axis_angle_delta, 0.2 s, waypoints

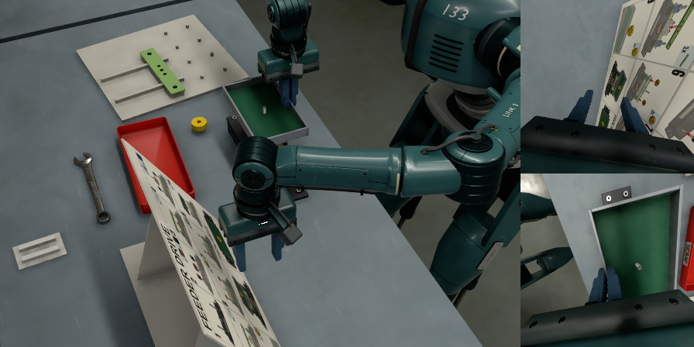R 344 -130 134, -1 1 -100, 100 -8 -1, 4. L 584 222 151, 0 -1 -100, 100 -8 0, 50. Base. Camera 933 973 1128, -31 -65 -69, -90 44 -2

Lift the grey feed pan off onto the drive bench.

right position: 0.0 0.0 1.6; rotation: 0.85 -0.21 0.48 0.1; gripper: 0.0
left position: 0.0 0.0 0.0
base: 0.0 0.0 0.0
